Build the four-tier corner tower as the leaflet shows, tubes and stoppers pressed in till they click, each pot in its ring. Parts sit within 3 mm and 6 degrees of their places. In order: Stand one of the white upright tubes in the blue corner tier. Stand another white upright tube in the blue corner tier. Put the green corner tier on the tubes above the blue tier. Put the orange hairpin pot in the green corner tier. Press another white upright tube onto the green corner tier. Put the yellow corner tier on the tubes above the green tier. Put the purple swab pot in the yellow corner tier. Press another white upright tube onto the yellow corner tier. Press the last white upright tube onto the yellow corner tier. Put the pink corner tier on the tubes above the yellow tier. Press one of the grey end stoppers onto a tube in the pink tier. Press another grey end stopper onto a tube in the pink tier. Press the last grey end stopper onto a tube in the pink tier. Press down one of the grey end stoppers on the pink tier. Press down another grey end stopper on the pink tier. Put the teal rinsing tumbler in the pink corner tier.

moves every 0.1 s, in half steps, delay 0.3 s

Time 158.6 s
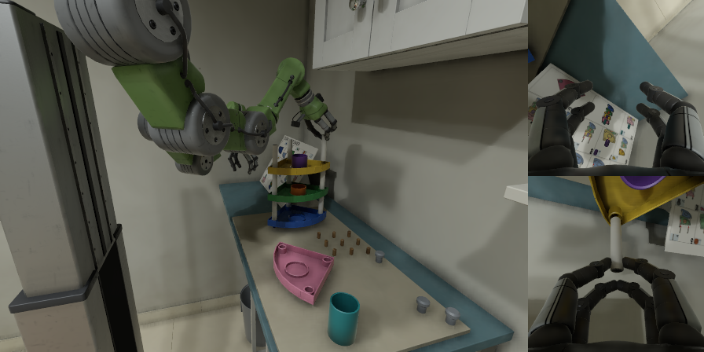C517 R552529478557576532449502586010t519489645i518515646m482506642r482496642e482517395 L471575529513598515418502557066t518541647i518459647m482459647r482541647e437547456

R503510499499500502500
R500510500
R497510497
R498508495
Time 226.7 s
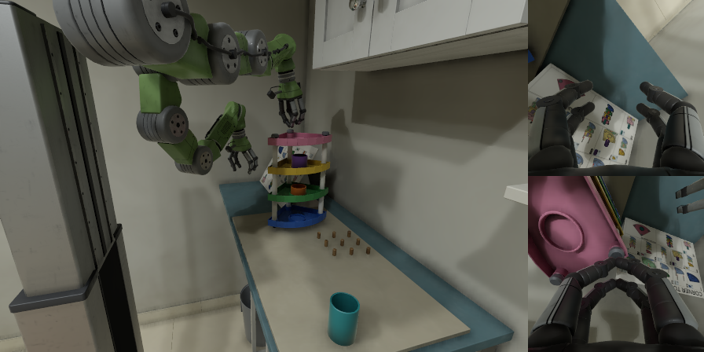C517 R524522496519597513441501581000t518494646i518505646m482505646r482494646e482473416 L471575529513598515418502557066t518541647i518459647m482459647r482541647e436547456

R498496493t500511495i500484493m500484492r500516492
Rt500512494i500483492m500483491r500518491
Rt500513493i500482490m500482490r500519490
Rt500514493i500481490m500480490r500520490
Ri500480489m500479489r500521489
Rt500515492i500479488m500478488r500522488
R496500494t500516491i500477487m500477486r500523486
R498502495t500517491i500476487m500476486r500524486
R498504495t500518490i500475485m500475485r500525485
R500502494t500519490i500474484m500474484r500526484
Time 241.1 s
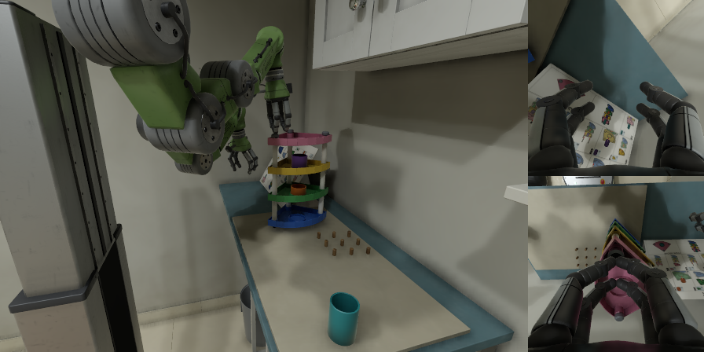C517 R509524465512599502472501596000t518494647i518506647m482506647r482494647e474491397 L471575529513598515418502557066t518541647i518459647m482459647r482541647e436547456

Ri500456463
R499502497
R499504497e500498500
R497498497e501500503
hold
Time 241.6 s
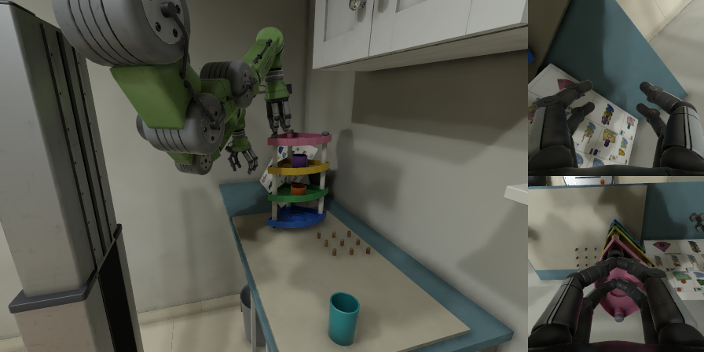C517 R509524465512599502472501596000t518496646i518505646m482505646r482496646e474492397 L471575529513598515418502557066t518541647i518459647m482459647r482541647e437547456

R499498497
hold
hold
hold
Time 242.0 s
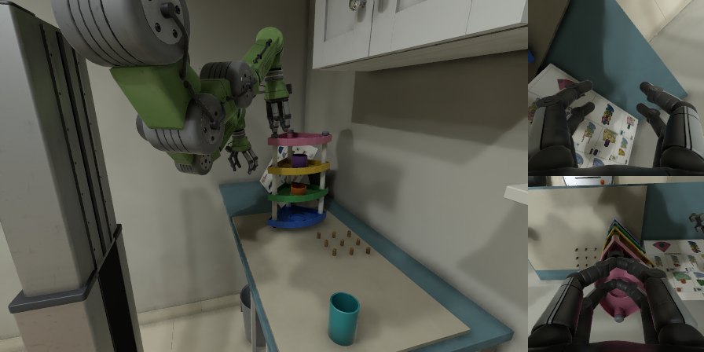C517 R509524465512599502472501596000t518496646i518505646m482505646r482496646e474492397 L471575529513598515418502557066t518541647i518459647m482459647r482541647e437547456

R496494494
R496488494
R501480498501498496500e496482499
R508472501505496491500t500531478i500456464m500457465e496484499
R525462507509494482500t500523485i500465475m500466476r500534475e499488502
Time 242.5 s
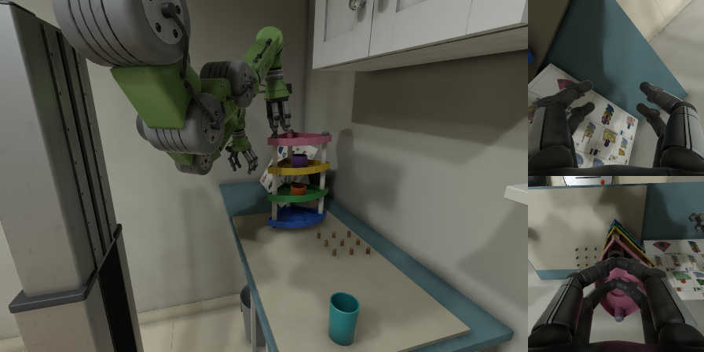C517 R509524465512599502472501596000t518496646i518505646m482505646r482496646e474492397 L471575529513598515418502557066t518541647i518459647m482459647r482541647e437547456

R546456513511494476500t500507495i500486492m500486492r500513492
R564456522513492471500t500495501i500503500m500503500r500496500
R576466524514490469500t500495501i500505501m500505501r500495501
R583482523513490466500t500496501r500496501
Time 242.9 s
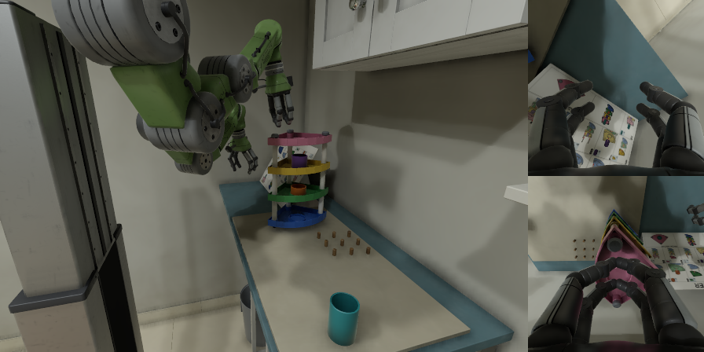C517 R514516467522597508469500595000t518495646i518505646m482505646r482495646e474489397 L471575529513598515418502557066t518541647i518459647m482459647r482541647e436547456

R587494520513490466500
R588504522513490466500i500501500m500501500r500499500
R587512524513490466500
R573522521511492470500
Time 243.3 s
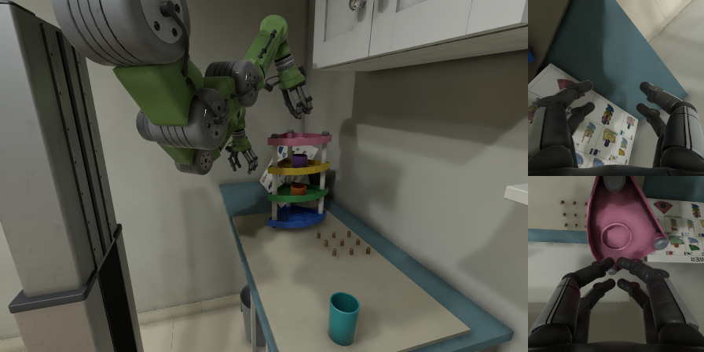C517 R532511473542589518462500593003t518490647i518510647m482509647r482491647e478493399 L471575529513598515418502557066t518541647i518459647m482459647r482541647e436547456

R558528516509494476500
R538532508506498485500
R522530504
R509522499
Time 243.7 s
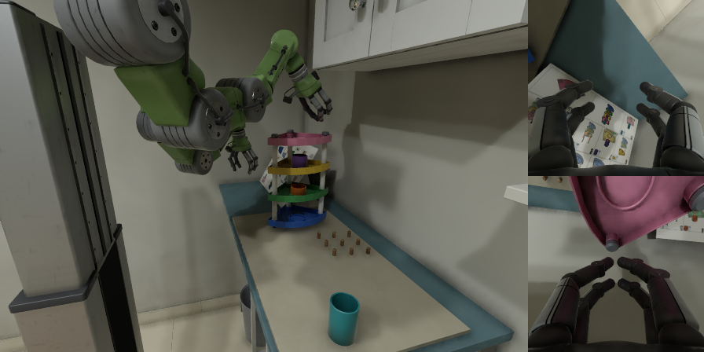C517 R549515478558578526457502590004t518490647i518510647m482510647r482490647e481502399 L471575529513598515418502557066t518541647i518459647m482459647r482541647e436547456

R500512494
hold
hold
hold
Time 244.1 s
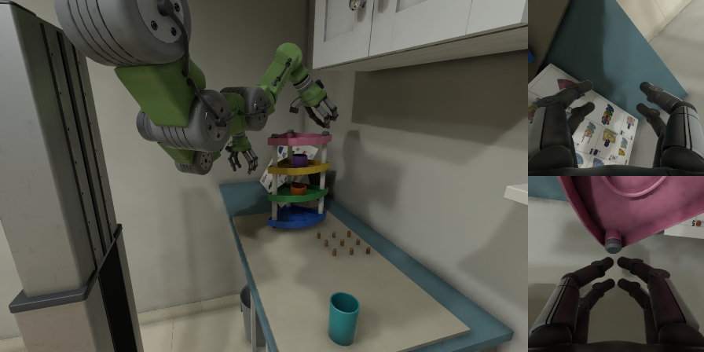C517 R552519479560576527457502590004t518490647i518510647m482510647r482490647e482505398 L471575529513598515418502557066t518541647i518459647m482459647r482541647e436547456

R499500497t500503500i500497500m500497500r500503500
R500502496t500505500i500495500m500495500r500506500
R502504494t500505500i500495500m500495500
Rt500505498i500493497m500493497r500507497
R498500495t500516491i500477487m500477487r500523487
